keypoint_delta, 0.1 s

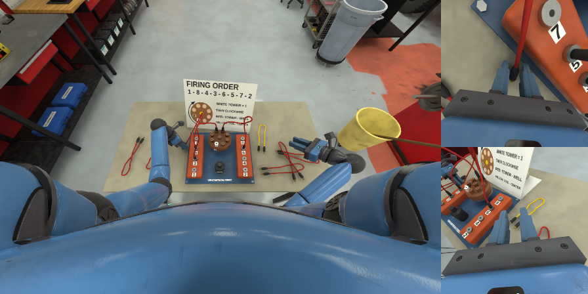R 348 611 339, -61 44 66, 73 0 68, 23. L -225 807 421, 36 93 0, 56 -21 -80, 23. Base. Head 0 63. Camera 832, 0 89 45, 100 0 0

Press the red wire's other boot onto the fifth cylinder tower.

R500500500 L500499500487505519512495482 B500500500
